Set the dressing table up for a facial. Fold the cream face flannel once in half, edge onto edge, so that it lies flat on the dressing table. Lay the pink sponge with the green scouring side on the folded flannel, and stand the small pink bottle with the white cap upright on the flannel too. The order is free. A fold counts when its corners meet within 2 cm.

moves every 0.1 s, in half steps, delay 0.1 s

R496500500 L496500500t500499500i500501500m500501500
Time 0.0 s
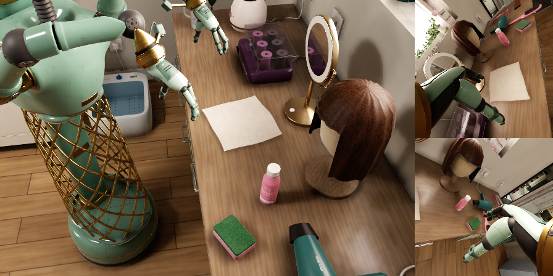C548 R484643406500600500580500440080t513490603i518589604m503590605e410603404 L501658488500600500420500560081t513510603i518411604m503411605e443591477

L498506496498496500500t500491501i500509501m500509500
L499516488494488501500t500489501i500513501m500512500
L500524480490482503500t500486501i500513501m500512500
L503532474488476503500t500498500i500501500m500501500
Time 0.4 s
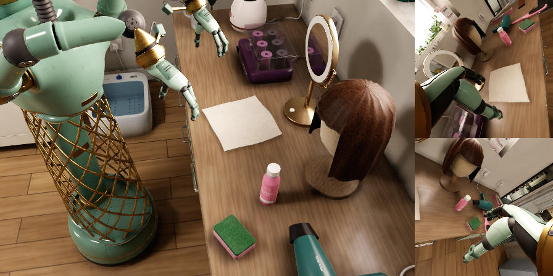C548 R484642406500600500580500440080t513490603i518589604m503590605e410603404 L501661486499600497416501555068t513501604i518422605m504420605e444592476

L503536472486472503500t500488500i500506500m500503500
L501538472485472505500t500497500i500503500m500504500
L503540470485472505500t500490500i500505500
L503540470483472504500t501477497i500514499m500510499e519510494
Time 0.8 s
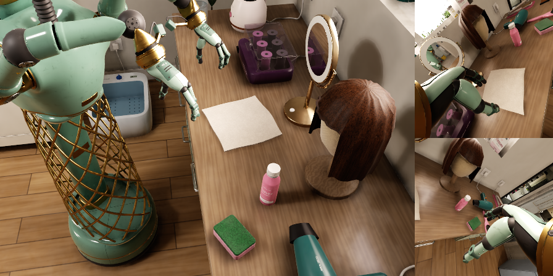C548 R484643406500600500580500440080t513490603i518589604m503590605e410603404 L503669479498599486407503536054t513493605i518428606m504425605e446595473

L501540472483472504500t500496500i500502500m500502500e520506504
L501538472485470505500t500508500i500496500e520510498
L503538470485470505500i500492500e523516490
L503540470484472502500e526522485
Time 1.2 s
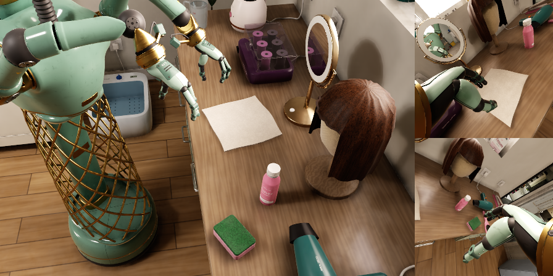C548 R484642406500600500580500440080t513490603i518589604m503590605e410603405 L504678472498596473401502514046t513488605i518430606m504428605e450597472

L501540470484472502500e524526482
L501540470485470505500e522526480
L503540470485470505500t500501500e522528480
L503540470483472504500e522530480
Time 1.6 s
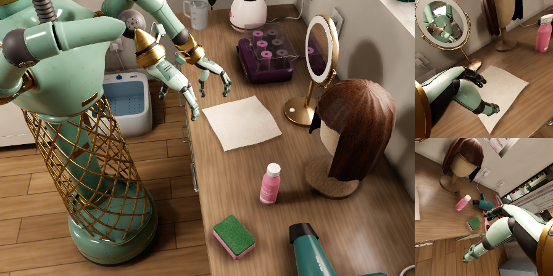C548 R484642406500600500580500440080t513490603i518589604m503590605e410603404 L505687465502593462400499491053t513493605i518427605m504428605e455601468

L501538472486472503500e520530482
L501536474486474503500e518528484
L500530478488478503500e514526485
L500522482490482503500e511520489
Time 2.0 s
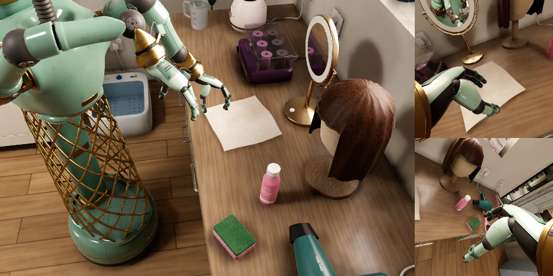C548 R484643406500600500580500440080t513490603i518589604m503590605e410603405 L506696458508588453405493471054t513494605i518427605m504428605e459608464

L499512488494488501500e507514493
Le504508496
L496500500
hold
hold
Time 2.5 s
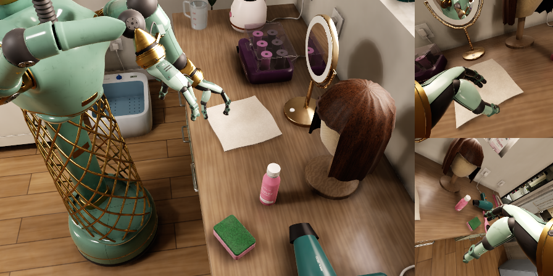C548 R484642406500600500580500440080t513490603i518589604m503590605e410602404 L506698456511586451407491464054t513494605i518427605m504428605e460610462

hold
hold
L496498502
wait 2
L496502500
L498518498e514516499
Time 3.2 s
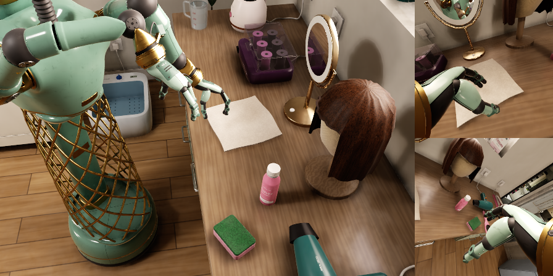C548 R484643406500600500580500440080t513490603i518589604m503590605e410602404 L506698456510586451407491465054t513494605i518427605m504428605e460610462

L498534498e528530501
L498540500
L498540500
L498532500
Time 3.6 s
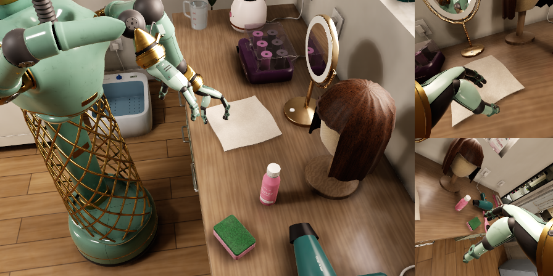C548 R484642406500600500580500440080t513490603i518589604m503590605e410602405 L506705456511586451407491465054t513494605i518427605m504428605e464615462

L496520500
L483510494e502510496
L467502489e494500495
L457498486e489496493
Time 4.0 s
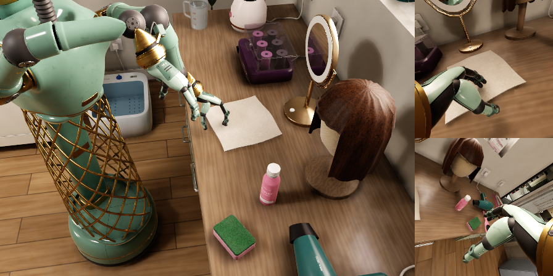C548 R484643406500600500580500440080t513490603i518589604m503590605e410602404 L505710455511586451407491465054t513494605i518427605m504428605e466620460

L451498483e487498491
L450500481e487498491
L450500481e489500493
L450500481e489500493
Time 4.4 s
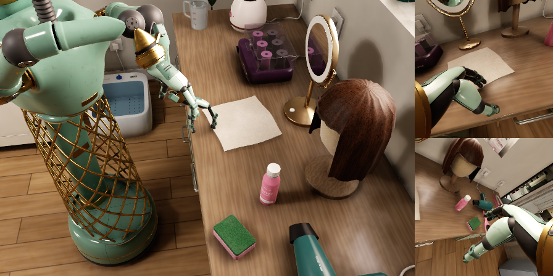C548 R484642406500600500580500440080t513490603i518589604m503590605e410602404 L495710452511586451407491464054t513494605i518427605m504428605e463619458

L451500483e491502493
L457500486e498502498
L467500489500500498500e504504500
L479498494503500490500e500510496
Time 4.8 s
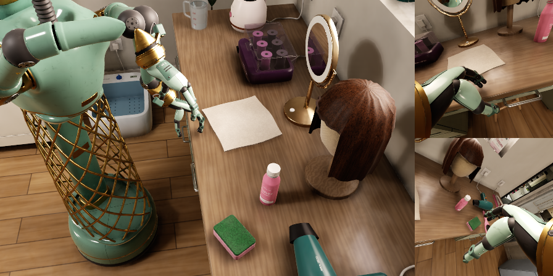C548 R484642406500600500580500440080t513490603i518589604m503590605e410602405 L485710448511586451407492464054t513494605i518427605m504428605e460619457

L486496499506500483500e497518490
L490496501509500475500e492526481
L492498501511500469500e488536477
L492504501513500467500e490548477
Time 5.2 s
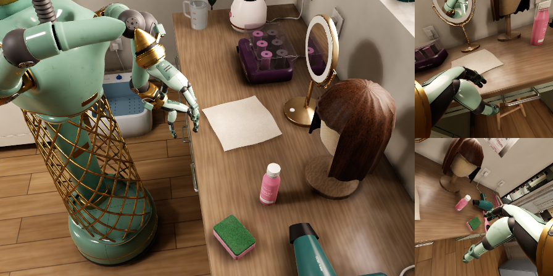C548 R484642406500600500580500440080t513490603i518589604m503590605e410603405 L482709447522586455407505464054t513494605i518427605m504428605e459623454

L492508501513500467500e492556479
L494510499511500469500e494558483
L496514500511502469500e499564490
L498514500511502467500e503566494
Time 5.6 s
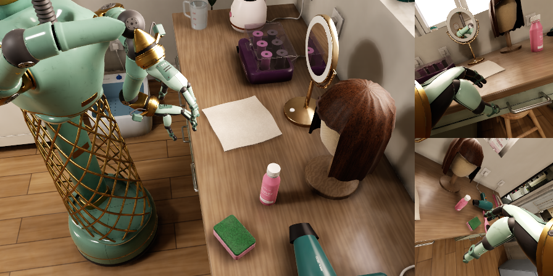C548 R484642406500600500580500440080t513490603i518589604m503590605e410602405 L482710447544582463412532466054t513494605i518427605m504428605e457634449

L498514500511500467500e500568500
L496514502511500469500e502562504
L496512502511500471500e499556506
L498510502508500477500e497542506
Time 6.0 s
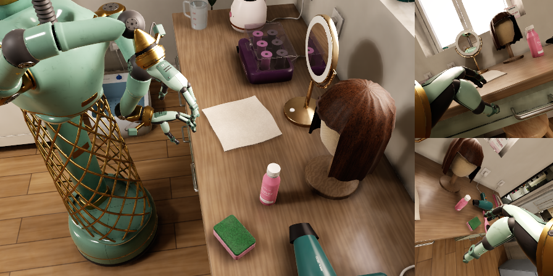C548 R484643406500600500580500440080t513490603i518589604m503590605e410602405 L482713447563572470422556471054t513494605i518427605m504428605e457649449

L498506502506500484500e497530506
L498502502503500492500
hold
hold
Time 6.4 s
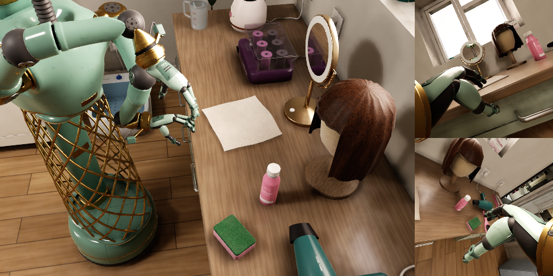C548 R484642406500600500580500440080t513490603i518589604m503590605e410602405 L482715448572564474431567473054t513494605i518427605m504428605e456656450

L500492500497500510500
L500482500492500521500
L500476502489500527500
L500472502489500529500
